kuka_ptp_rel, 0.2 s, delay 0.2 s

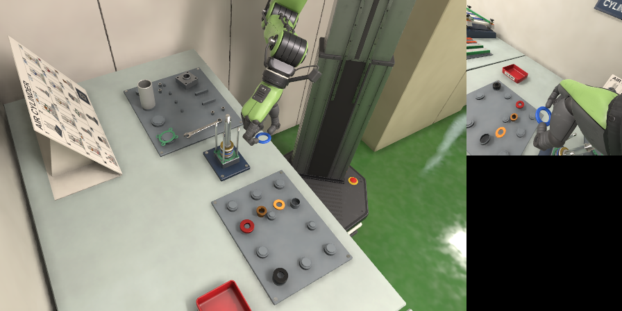R joints -1 20 116 -80 50, 478 -283 202, 13 13 -98, 77 -63 2, 20, tips 17 21 107, 17 70 108, 6 44 67, -10 42 60. Torso joints 940. Base. Camera 1102 -274 881, -63 -8 -77, -16 99 3

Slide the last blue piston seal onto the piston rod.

PTP_REL {A1 -1.71, A2 4.32, A3 1.39, A4 -3.04, A5 4.63}
GRIP(17.7)
